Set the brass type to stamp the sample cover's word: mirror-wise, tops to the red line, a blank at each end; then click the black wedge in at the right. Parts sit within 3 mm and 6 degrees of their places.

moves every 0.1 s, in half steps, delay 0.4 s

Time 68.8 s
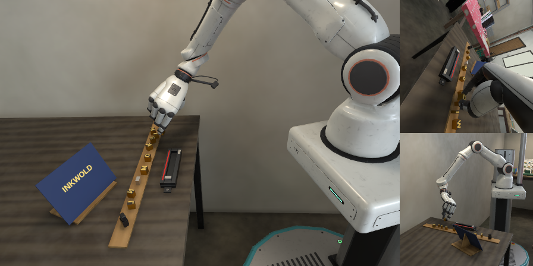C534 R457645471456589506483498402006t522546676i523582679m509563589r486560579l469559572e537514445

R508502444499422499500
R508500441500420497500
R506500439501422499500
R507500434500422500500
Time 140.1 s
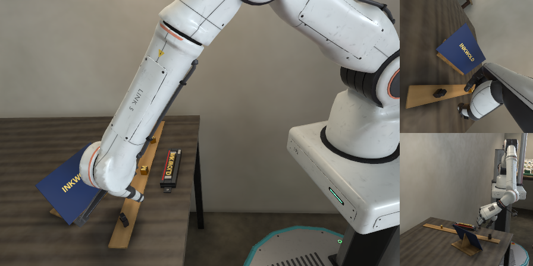C534 R443645391530589533431497572022t521536677i522598678m509562605r486557593l470556584e518508370

R496504493
hold
hold
hold
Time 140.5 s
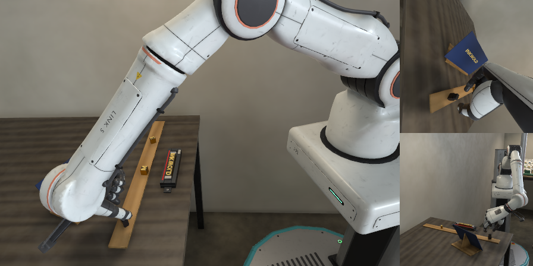C534 R438646380535588531438497578022t521536677i522598678m509562605r486557593l470556584e513518363

hold
hold
hold
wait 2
R503500503
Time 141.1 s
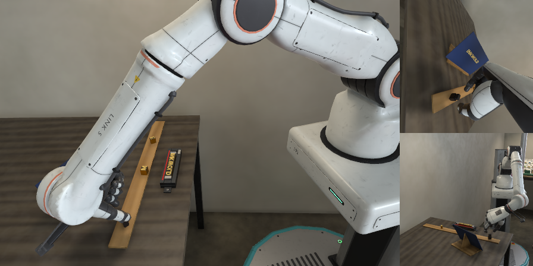C534 R438646379535588531438497578022t521536677i522598678m509562605r486557593l470556584e513520362

hold
R500498503
hold
R501498501
R503502500t500504500i499498500
R501514501t500506500i499496500
R500528503
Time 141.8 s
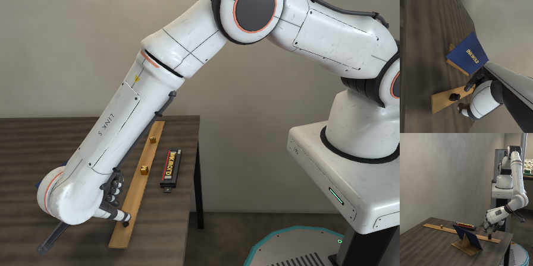C534 R437647380535588531438497578022t521536677i522598678m509562605r486557593l470556584e513520363

R500532503t500505500i500495500
R501524501t500505500i500495500
R501510501i500495500
R501502501t500505500i500495500
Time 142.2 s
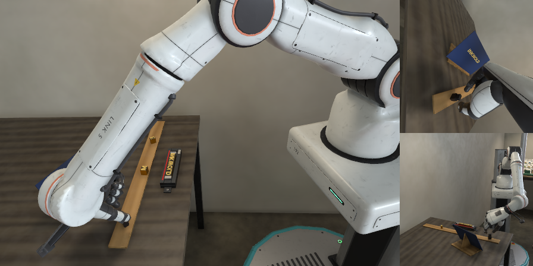C534 R437649380535588531438497578017t521540677i521596678m509562605r486557593l470556584e512520362

Rt500505500i500494500
Rt500505500i500494500
Rt500505500i501494500
Rt501504499i501495499
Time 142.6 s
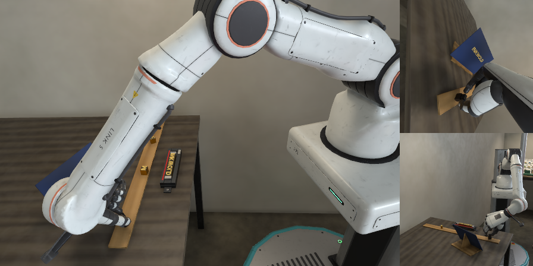C534 R437653380535588531438497578009t521546677i522590678m509562605r486557593l470556584e510524362

Rt501513495i502487495m500500497r500500497l500500498
Rt502522492i503478492m500499495r500500496l500500496
Rt502525491i504476491r500500496l501500496
R501496501m500500495r500500496l501501496
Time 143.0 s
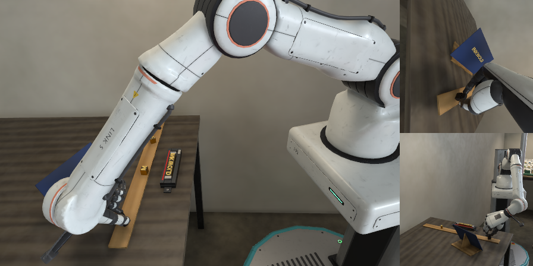C534 R437653380535588531438497578003t521549677i522586679m509562605r486557593l470556584e510524362

R501486501t503525491m500500495r500500496l501501496
R504472504500498500500r500501496
R510454523500494500500m500500496r500501496l500501497
R518444546500490500500m500500496r499501496l500501497
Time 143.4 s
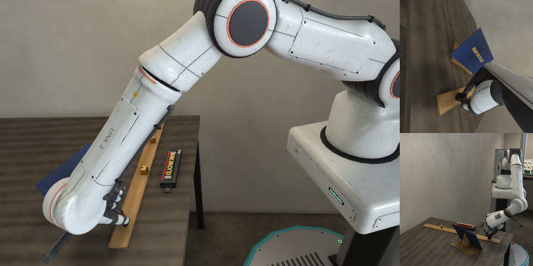C534 R437653380535588531438497578001t521551676i522584678m509561601r486557589l470556581e511524362

R530460570500484500500
R539480589500476500500m500500496r499501497l500501497
R543494596500470500500
R542498598500468500500m500501497r500502498l500501498
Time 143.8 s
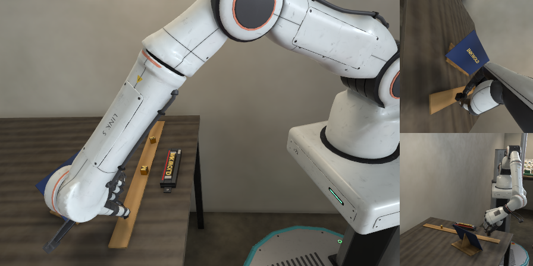C534 R439645385534588533434497575001t521551676i523584678m509562595r486558584l470558576e514515365

R542498595501466501500
R542498592501464501500m500502498r500502499
R542498586500466503500
R538500579500470503500
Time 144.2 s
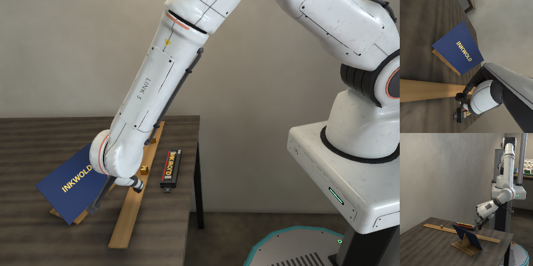C534 R446642403528588538422498562001t521551676i523584678m509562591r486558581l469559573e520504373

R534500575499472501500
R533500573500474500500
R533498573501476501500
R533498571500478503500
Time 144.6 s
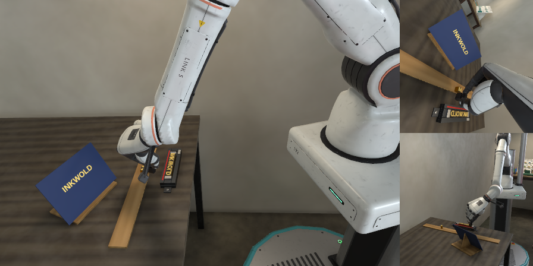C534 R454642423517588544408497540002t521551676i523584678m509564589r486560580l469559572e526495386

R533500573499480501500
R533504573499482501500
R527508565500484500500
R522514553500488500500
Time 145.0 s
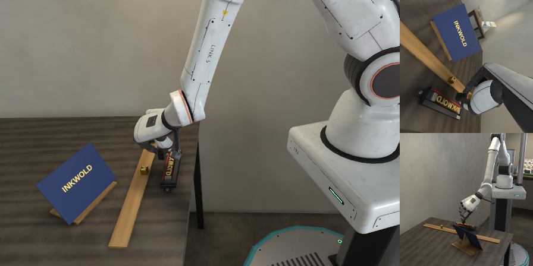C534 R460643439508588547402498521002t521551676i523584678m509564589r486560580l469559572e532491397

R514516533
R507516516
R501508504501500501500
hold
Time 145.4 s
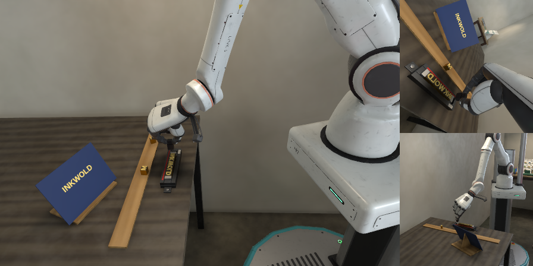C534 R466644453502588547400498508002t521551676i523584678m509564589r486560580l469559572e536490409

hold
hold
hold
hold
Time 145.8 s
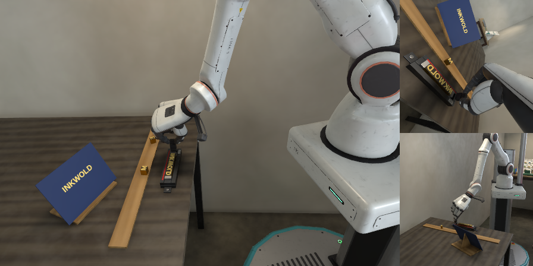C534 R467647457501588547400498506002t521551676i523584678m509564589r486560580l469559572e535493413

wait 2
Rt504524491r499501499
R501500499
hold
R501498499
hold
R501498499
hold
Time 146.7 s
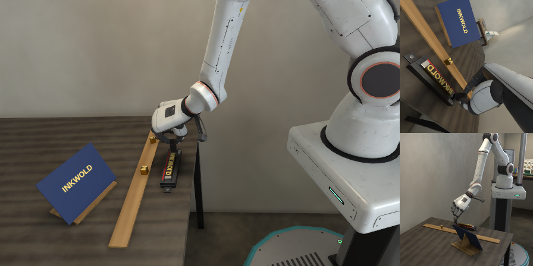C534 R467647457501588547400497506002t522551676i522584678m509564589r485561579l469559572e535493413

R503502497
R506506495501500501500
R504508493
R503504492
R500502492
R500506494
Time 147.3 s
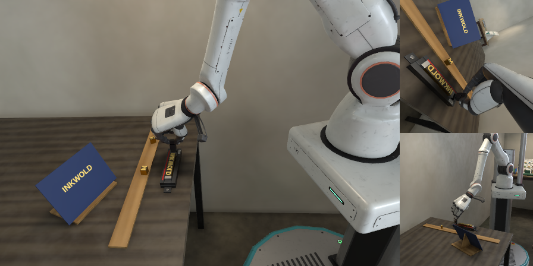C534 R467647456501588547400497506002t522551676i522584678m509564589r485561579l469559572e535493413

R501508499
R501510499
R501510499
R501510499
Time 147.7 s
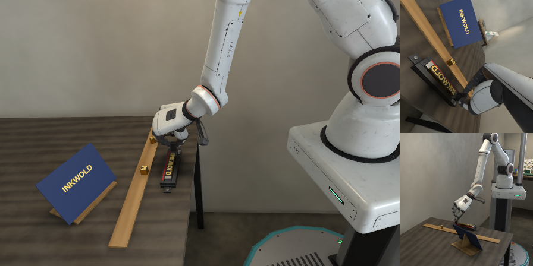C534 R468649455500588547400497506002t522551676i522584678m509564589r485561579l469559572e533494413

R501508499
R501508499
hold
R501504499
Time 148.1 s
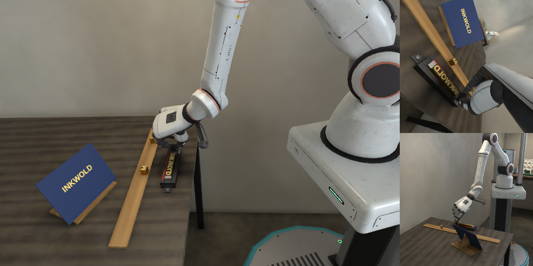C534 R468651455500588547400497506002t522551676i522584678m509564589r485561579l469559572e532496414

hold
hold
R501500499t503516495i503485495
R501498499t501504499i501496499
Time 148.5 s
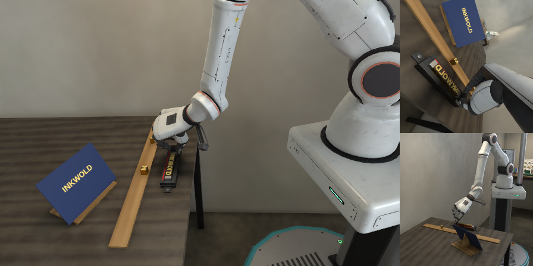C534 R468653455500588548400497506002t521551676i522584678m509564589r485561579l469559572e531497414

Rt500499500i500501500
Rt499499500i499501500
Rt500499500i499502500
Rt500498500i499502500
Rt500493500i499507500m500500503r500499502l500499502
Rt501486500i500512500m500498509r501495505l501496504
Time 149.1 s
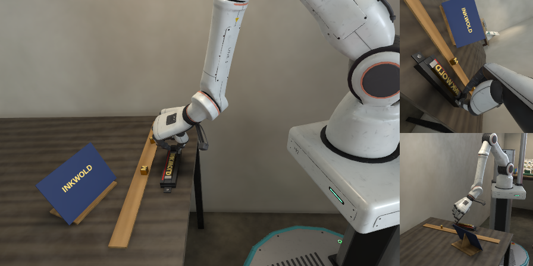C534 R468653455500588548400497506005t521549677i523585678m509564589r485561579l469559572e531497414

Rt501484500i500515500m500499506r500497509l500499506
R503496500i500510500m499498509r500499505l501499504
R503488500t500495500m499499507r500500504l501499508
R503476500m500499508r500500503
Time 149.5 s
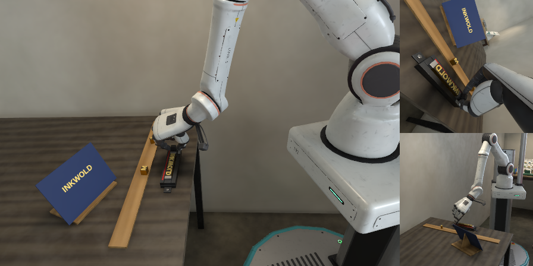C534 R468653455500588547400497506011t521544677i522590678m509564591r485560580l468559573e531497414

R503454503m500500503
R504434510500500503500m500501503r500500503
R512426527498500507500r500500503
R518430549497500514500r500500503
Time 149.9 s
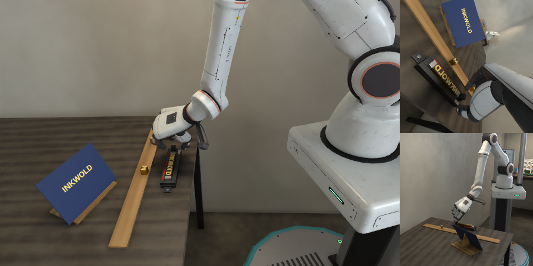C534 R468651455500588547400497506030t522531677i522602678m509561602r486557588l469556581e531496414

R524444567496500520500
R526462572496500520500
R523474566498500515500r500500501
R518484552498500510500
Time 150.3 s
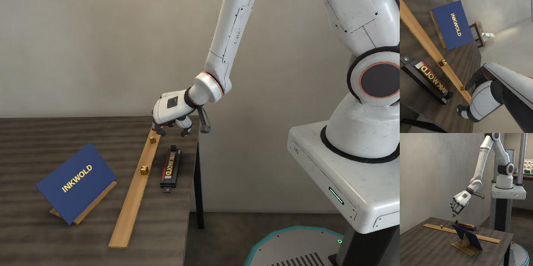C534 R469637459496588547400493506030t522531677i522603678m509562605r486557592l469555584e541488412

R512490533
R506494519
R503494509
hold
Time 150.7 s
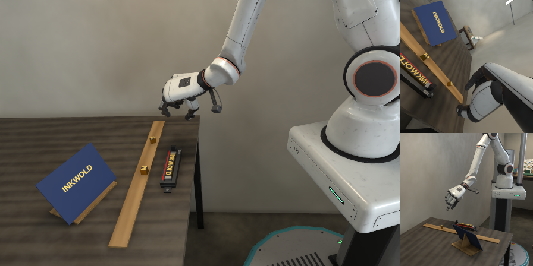C534 R473629473485588545402480506030t522531677i522603678m509562605r486557593l469555584e551484418

hold
R501500499
hold
hold
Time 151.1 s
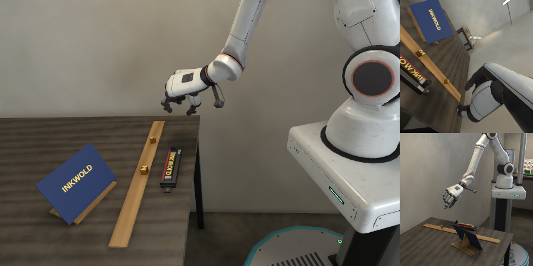C534 R474628477484588544402479506030t522531677i522603678m509562605r486557594l469555584e553484420

hold
hold
hold
hold
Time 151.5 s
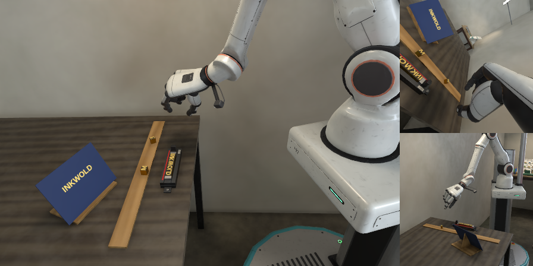C534 R474629477484588545402479506030t522531677i522603678m509562605r486557594l469555584e553484420

hold
hold
hold
hold
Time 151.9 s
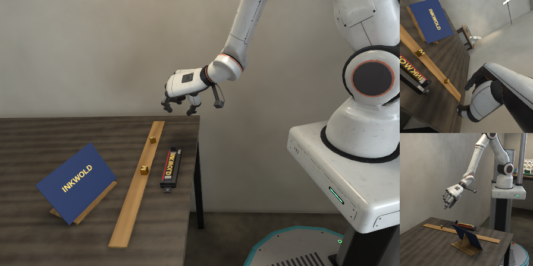C534 R474629477484588545402479506030t522531677i522603678m509562605r486557594l469555584e553484420

done
